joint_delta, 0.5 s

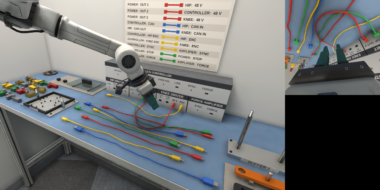R joints -69 83 117 111 -68 -38 -8, 760 15 87, 38 -33 -86, 67 74 0, 27. Torso joints 529. Base. Camera 218 -197 407, 81 39 -44, 46 -89 4

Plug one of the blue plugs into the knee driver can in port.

R601502521491403520684500 B500500500
